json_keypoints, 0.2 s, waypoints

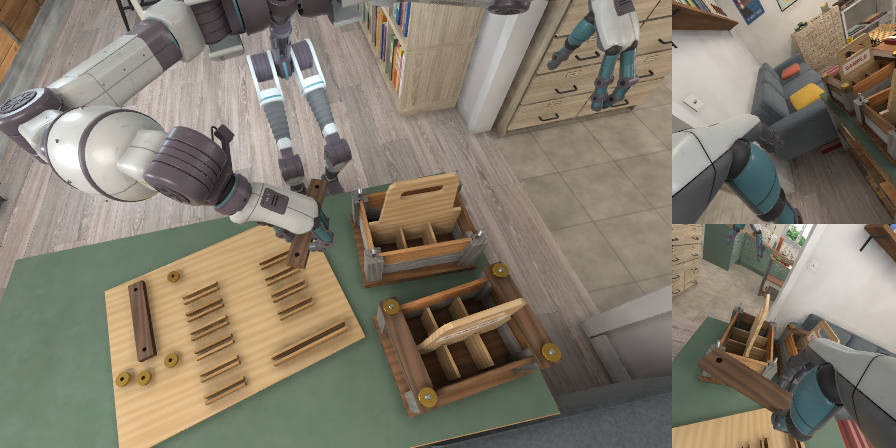R 781 -158 978, -2 2 -100, 51 86 1, 30, tips 22 33 153, 34 83 154, 9 83 154. L 680 498 1045, 0 1 -100, -100 -1 0, 119, tips 21 14 152, 30 -130 154, 6 -130 154. Camera 1088 -155 1523, -49 11 -86, 34 94 -7
{"right": {"points": [782.8, -160.2, 1098.1, 768.2, -179.0, 977.9, 793.7, -136.4, 978.4], "thumb": [21.8, 32.6, 152.9], "index": [33.7, 82.7, 154.5], "middle": [9.1, 82.5, 154.2]}, "left": {"points": [679.7, 497.4, 1165.4, 610.4, 498.0, 1045.3, 749.4, 498.8, 1045.5], "thumb": [21.4, 13.5, 151.9], "index": [29.9, -129.6, 153.6], "middle": [5.8, -130.1, 154.5]}}

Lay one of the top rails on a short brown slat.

{"right": {"points": [798.6, -111.3, 1105.1, 789.6, -125.9, 985.0, 803.1, -92.5, 985.4], "thumb": [25.4, 65.9, 141.4], "index": [31.7, 65.8, 149.5], "middle": [8.1, 65.8, 148.0]}, "left": {"points": [679.0, 499.1, 1166.0, 609.5, 499.0, 1046.0, 748.5, 499.1, 1046.0]}}
